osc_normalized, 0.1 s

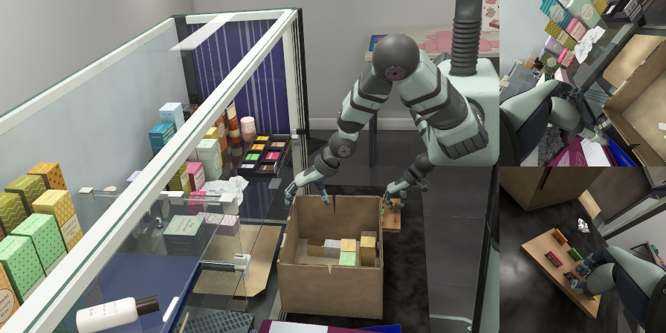R 209 -265 48, 0 -1 -100, 100 1 0, 17, tips 13 25 104, 17 54 105, 4 54 106, -10 55 102. L 436 224 368, 1 1 -100, -100 -1 -1, 81, tips 13 10 103, 18 -89 104, 3 -89 105, -11 -90 102. Base. Camera 221 1354 1093, 27 -84 -46, -96 -25 -11

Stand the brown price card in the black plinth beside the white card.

[0.001, -0.001, -0.022, 0.000, 0.000, 0.000, 0.58, 0.000, 0.000, 0.000, 0.000, 0.000, 0.000, 0.000, 0.000, 0.000, 0.000, 0.000, 0.000, 0.000, 0.000, 0.000, 0.000, 0.000, 0.000, -1.00, 0.000, 0.000, 0.000, 0.000, 0.000, 0.000, 0.000, 0.000, 0.000, 0.000, 0.000, 0.000, 0.000, 0.000, 0.000]
